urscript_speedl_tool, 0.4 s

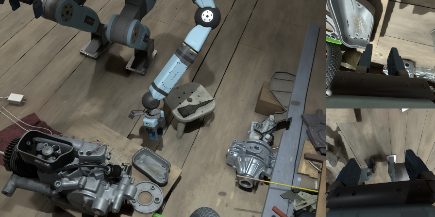R -466 832 1173, 0 100 0, -92 0 39, 94. L 63 1250 903, 19 93 -33, 50 20 85, 34. Camera 1451, 6 76 64, 100 -7 0

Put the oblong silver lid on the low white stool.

speedl(in_tool([0.000, 0.000, 0.000, 0.00, 0.00, 0.00]), a=5) # right
rq_move(0) # right
speedl(in_tool([0.026, -0.058, 0.080, 0.08, 0.01, 0.17]), a=5) # left
rq_move(171) # left
